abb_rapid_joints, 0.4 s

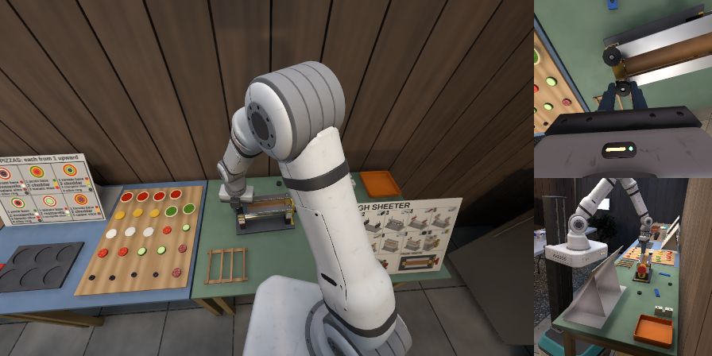R joints -48 32 117 0 32 -139, 376 346 153, 0 0 -100, 12 -99 0, 26. Torso joints 602. Base. Camera 0 166 810, 64 13 -76, 20 -98 0
MoveAbsJ [-47.6,31.9,116.6,0.0,31.6,-139.3], vmax, fine, tool0;
g_MoveTo 26.5;
Set_torso [602.3];
Set_base [0.0,0.0,0.0];

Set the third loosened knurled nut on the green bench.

MoveAbsJ [-47.6,31.7,116.5,-0.1,31.8,-159.4], vmax, fine, tool0;
g_MoveTo 0.0;
Set_base [0.1,0.0,0.0];
